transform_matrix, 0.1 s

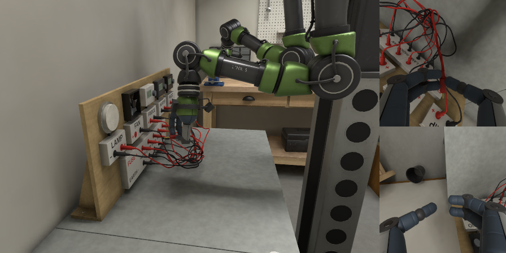R 313 -430 1073, 21 0 -98, -1 100 0, 20, tips 0 -19 130, 12 18 131, -12 18 131. L 396 193 975, 33 -27 -90, -44 80 -40, 4, tips 0 12 127, 12 -10 130, -12 -10 130. Base. Camera 225 874 1252, 18 -93 -33, -98 -18 -2
right matrix: -0.978 -0.006 0.207 0.313 -0.005 1.000 0.004 -0.430 -0.207 0.002 -0.978 1.073; gripper: 0.020; thumb: 0.000 -0.019 0.130; index: 0.012 0.018 0.131; middle: -0.012 0.018 0.131
left matrix: -0.837 -0.438 0.329 0.396 -0.528 0.805 -0.271 0.193 -0.146 -0.400 -0.905 0.975; gripper: 0.004; thumb: 0.000 0.012 0.127; index: 0.012 -0.010 0.130; middle: -0.012 -0.010 0.130
base: 0.000 0.000 0.000

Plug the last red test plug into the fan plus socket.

right matrix: -0.978 -0.006 0.207 0.313 -0.005 1.000 0.004 -0.430 -0.207 0.003 -0.978 1.073
left matrix: -0.951 -0.219 0.218 0.420 -0.287 0.887 -0.361 0.183 -0.115 -0.406 -0.906 0.979; gripper: 0.000; thumb: 0.000 0.003 0.122; index: 0.012 -0.004 0.126; middle: -0.012 -0.002 0.126
